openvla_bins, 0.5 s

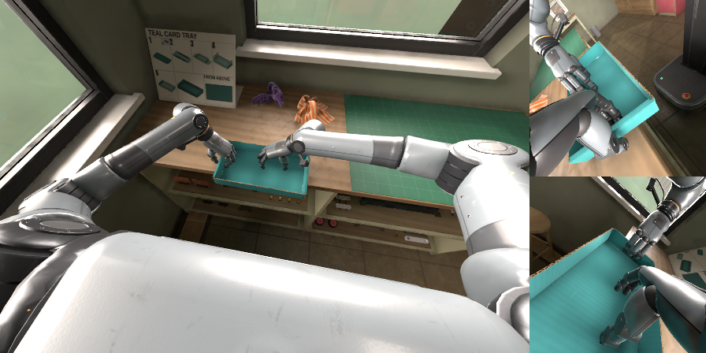R 38 -42 720, -1 50 87, -98 -18 10, 74, tips 17 2 124, 28 91 125, 6 95 124, -16 90 121. L -175 -57 713, -18 45 87, -96 -26 -7, 25, tips 16 -26 124, 25 -67 125, 6 -68 124, -14 -68 121. Base. Head 10 60. Camera 1421, 0 -50 -87

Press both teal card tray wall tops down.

129 123 120 128 128 128 7 129 153 121 127 106 124 128 109 126 129 116 128 128 126 125 126 131 126 66 128 128 128 128 128 128 128 128 128 128 128 128 128 128 128 128 128
